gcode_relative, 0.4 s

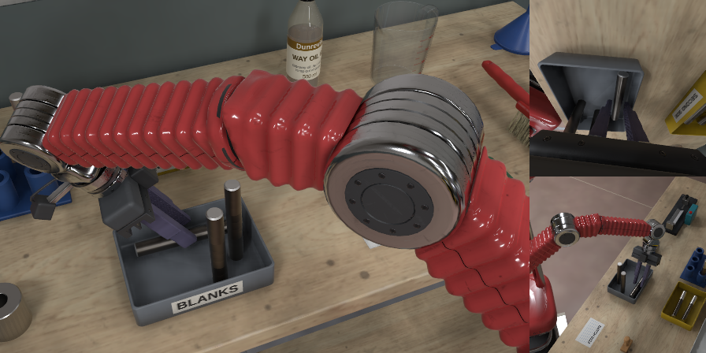R 129 612 37, 38 -33 -86, 73 68 6, 27. Camera -324 279 672, 66 29 -69, 40 -92 0

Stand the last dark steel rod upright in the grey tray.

G91 G1 X2.6 Y-1.5 Z-12.2 A-0.1 B0.0 C0.5 S20.4
